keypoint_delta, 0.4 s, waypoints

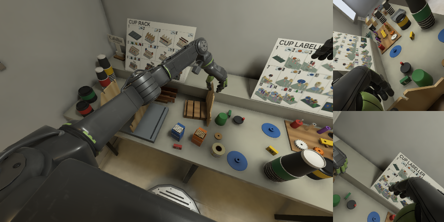R 381 173 266, 0 100 0, 34 0 94, 96, tips 15 -12 123, 21 106 124, 4 106 125, -13 107 122, -28 104 102. L 239 438 480, 11 99 7, -94 8 34, 21, tips 15 -29 124, 21 -65 125, 4 -65 125, -12 -65 122, -27 -67 109. Base. Head 20 52. Camera 606, 0 79 61, 100 0 0

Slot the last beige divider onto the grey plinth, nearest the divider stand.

R500500500500500500500500500 L500510500506499497495500502t500497500i500503500m500502500r500504500l500504500 B500500500 E499500
